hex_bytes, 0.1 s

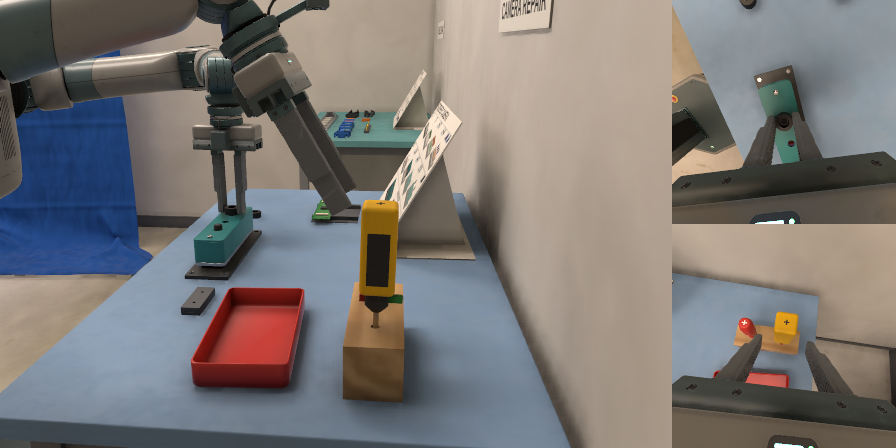R 4 162 651, 50 87 -5, -10 0 -100, 74. L -213 316 1149, 1 100 0, 97 -1 -23, 29. Camera 402, 0 30 96, 100 0 0

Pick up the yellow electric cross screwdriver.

8058028828008008006BC80180C80081480280DB2D
